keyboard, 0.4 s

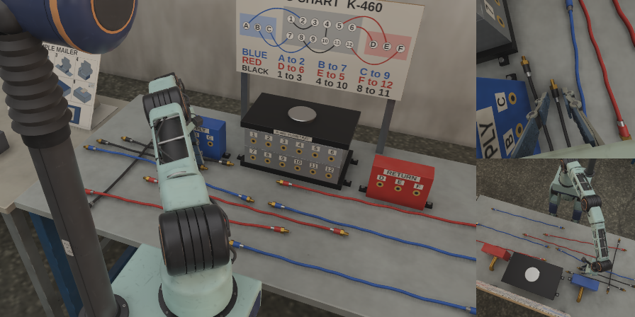R -139 907 1170, 26 96 -10, -37 0 -93, 31. Base. Camera 1782, 0 61 80, 100 0 0

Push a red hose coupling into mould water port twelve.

> f1 x31
